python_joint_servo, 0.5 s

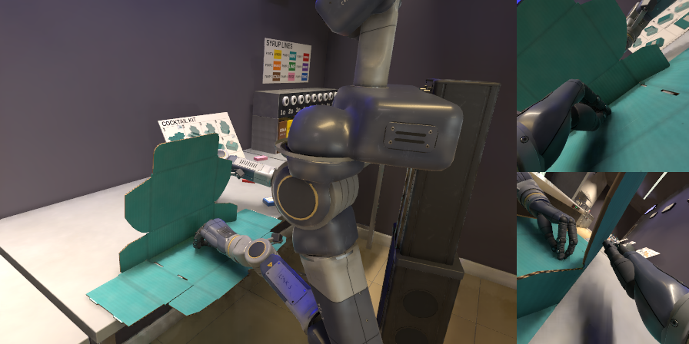R joints 43 44 -50 69 101 -88 -79, 503 -126 925, 2 53 -85, 4 85 53, 29, tips 55 104 74, 27 143 97, 4 154 102, -17 145 97, -40 122 85. L joints -18 -19 -25 111 -63 -20 55, 402 -45 892, 65 -28 -71, -65 29 -71, 0, tips 13 -49 121, 22 -51 126, 4 -51 126, -12 -47 122, -27 -49 110. Torso joints 580. Base. Camera 10 665 1368, 32 -90 -31, -94 -35 4
right.servo_j([0.752, 0.775, -0.869, 1.197, 1.763, -1.538, -1.381])
right.gripper.move(0.029)
right.move_thumb(0.055, 0.104, 0.074)
right.move_index(0.027, 0.143, 0.097)
right.move_middle(0.004, 0.154, 0.102)
right.move_ring(-0.017, 0.145, 0.097)
right.move_little(-0.040, 0.122, 0.085)
left.servo_j([-0.307, -0.332, -0.428, 1.933, -1.096, -0.347, 0.967])
left.gripper.move(0.000)
left.move_thumb(0.013, -0.049, 0.121)
left.move_index(0.022, -0.051, 0.126)
left.move_middle(0.004, -0.051, 0.126)
left.move_ring(-0.012, -0.047, 0.122)
left.move_little(-0.027, -0.049, 0.110)
torso.move(0.580)
base.move(0.000, 0.000, 0.000)

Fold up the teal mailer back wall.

right.servo_j([0.798, 0.713, -0.884, 1.290, 1.736, -1.549, -1.362])
right.gripper.move(0.031)
right.move_thumb(0.059, 0.102, 0.075)
right.move_index(0.028, 0.144, 0.096)
right.move_middle(0.004, 0.153, 0.102)
left.servo_j([-0.306, -0.328, -0.425, 1.914, -1.085, -0.348, 0.968])
left.move_thumb(0.016, -0.048, 0.122)
left.move_index(0.021, -0.045, 0.124)
left.move_middle(0.004, -0.047, 0.125)
